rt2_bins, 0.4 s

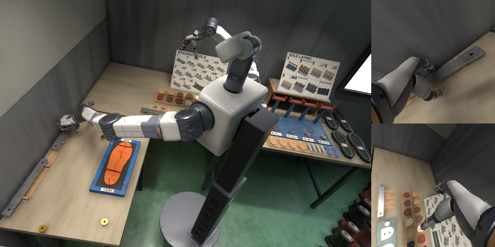R 538 -317 432, 0 0 -100, 100 0 0, 96, tips 15 -12 123, 21 106 124, 4 106 125, -13 107 122, -28 104 102. L 749 395 34, 10 7 -99, -82 -56 -12, 60, tips 15 -9 124, 24 -84 126, 6 -84 126, -10 -41 66, -21 -39 60. Camera -263 742 1066, 41 -61 -68, -73 -67 16

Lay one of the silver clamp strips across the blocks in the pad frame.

0 128 128 128 128 128 128 0 128 128 128 128 128 128 128 128 128 128 128 128 128 128 128 128 128 122 128 128 128 96 128 128 128 128 128 128 128 128 128 128 128 128 128 128 128
